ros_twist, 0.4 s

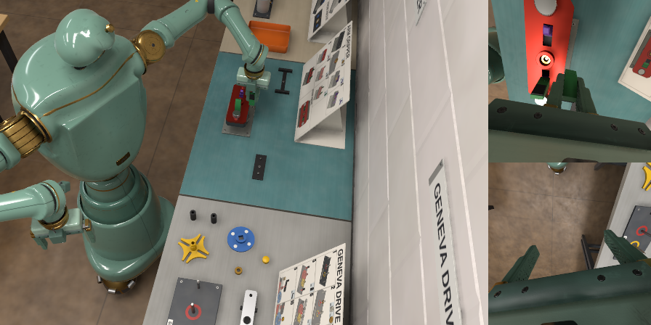R 370 -344 278, 0 0 -100, 65 76 0, 110. L 348 460 154, 1 1 -100, 89 46 1, 19. Base. Camera 1026 -502 1407, -34 47 -82, 78 63 4

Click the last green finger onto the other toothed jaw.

right_twist: {linear: {x: 0.000, y: 0.000, z: 0.000}, angular: {x: 0.00, y: 0.00, z: 0.00}}
right_gripper: {position: 0.110}
left_twist: {linear: {x: -0.149, y: 0.060, z: 0.009}, angular: {x: 0.00, y: 0.01, z: 0.11}}
left_gripper: {position: 0.000}
cmd_vel: {linear: {x: 0.000, y: 0.000}, angular: {z: 0.000}}
